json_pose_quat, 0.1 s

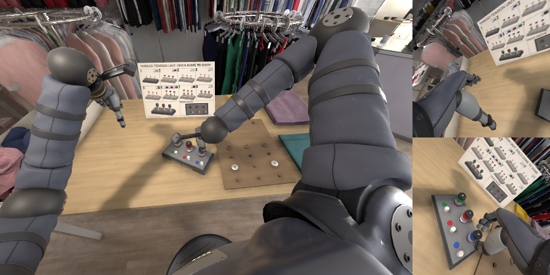R 444 -190 93, 0 0 -100, 97 -25 0, 27, tips 15 26 124, 24 68 125, 6 69 126, -10 40 65, -21 40 58. L 609 47 237, 0 0 -100, -100 0 0, 96, tips 15 12 123, 21 -106 124, 4 -106 125, -13 -107 122, -28 -104 102. Base. Camera 120 -37 545, 59 -32 -74, -47 -88 0
{"right": {"position": [0.444, -0.190, 0.093], "rotation": [0.001, -0.790, -0.613, 0.001], "gripper": 0.027, "thumb": [0.015, 0.026, 0.124], "index": [0.024, 0.068, 0.125], "middle": [0.006, 0.069, 0.126], "ring": [-0.010, 0.040, 0.065], "little": [-0.021, 0.040, 0.058]}, "left": {"position": [0.609, 0.047, 0.237], "rotation": [0.000, 0.707, -0.707, -0.001], "gripper": 0.096, "thumb": [0.015, 0.012, 0.123], "index": [0.021, -0.106, 0.124], "middle": [0.004, -0.106, 0.125], "ring": [-0.013, -0.107, 0.122], "little": [-0.028, -0.104, 0.102]}, "base": [0.000, 0.000, 0.000]}

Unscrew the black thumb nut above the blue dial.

{"right": {"position": [0.444, -0.190, 0.091], "gripper": 0.028, "ring": [-0.010, 0.040, 0.066], "little": [-0.021, 0.039, 0.059]}}
